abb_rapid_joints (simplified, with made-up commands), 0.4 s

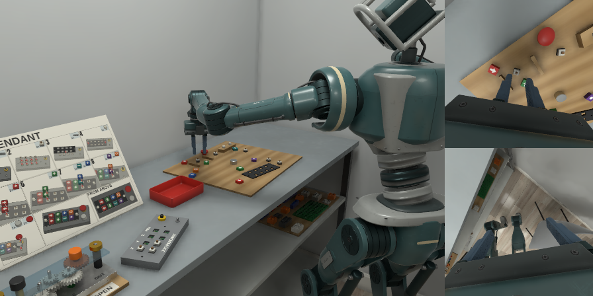R joints 74 52 -55 125 95 -114 71, 358 -212 205, 0 0 -100, 0 -100 0, 110. L joints 53 66 -47 70 -106 93 -1, 469 532 57, -1 -1 -100, 1 -100 1, 29. Torso joints 380. Base. Camera -919 695 549, 93 -17 -33, -18 -98 0
T_ROB_R: MoveAbsJ [74.4,52.3,-55.4,124.8,94.8,-113.6,70.6], v10, fine, tool0;
T_ROB_R: g_MoveTo 110.0;
T_ROB_L: MoveAbsJ [52.6,65.6,-47.2,69.8,-106.0,92.5,-1.3], v10, fine, tool0;
T_ROB_L: g_MoveTo 28.9;
Set_torso [380.1];
Set_base [0.0,0.0,0.0];

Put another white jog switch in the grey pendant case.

T_ROB_L: MoveAbsJ [51.8,64.8,-47.8,68.8,-106.6,90.6,-1.3], v40, fine, tool0;
